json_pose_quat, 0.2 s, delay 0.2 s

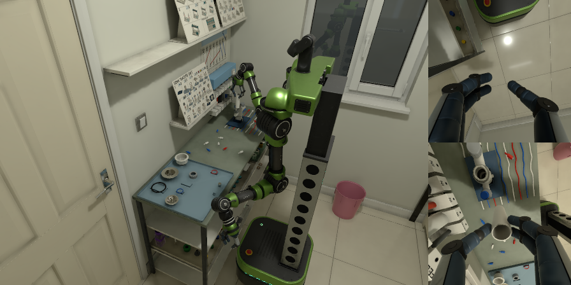R 561 -541 1077, -4 2 -100, -99 15 4, 25, tips 0 -20 145, 12 22 146, -12 22 146. L 160 477 764, 0 0 -100, -94 35 0, 26, tips 0 22 146, 12 -21 146, -12 -21 146. Base. Camera -169 1314 1980, 37 -74 -56, -89 -45 0
{"right": {"position": [0.561, -0.541, 1.077], "rotation": [0.011, 0.652, -0.758, -0.020], "gripper": 0.025, "thumb": [0.000, -0.020, 0.145], "index": [0.012, 0.022, 0.146], "middle": [-0.012, 0.022, 0.146]}, "left": {"position": [0.160, 0.477, 0.764], "rotation": [0.000, 0.571, -0.821, -0.002], "gripper": 0.026, "thumb": [0.000, 0.022, 0.146], "index": [0.012, -0.021, 0.146], "middle": [-0.012, -0.021, 0.146]}, "base": [0.000, 0.000, 0.000]}

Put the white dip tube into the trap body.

{"right": {"position": [0.586, -0.655, 1.059], "rotation": [0.012, 0.610, -0.792, -0.017], "gripper": 0.010, "thumb": [0.000, -0.015, 0.143], "index": [0.012, 0.017, 0.145], "middle": [-0.012, 0.017, 0.145]}, "left": {"position": [0.160, 0.477, 0.765]}}
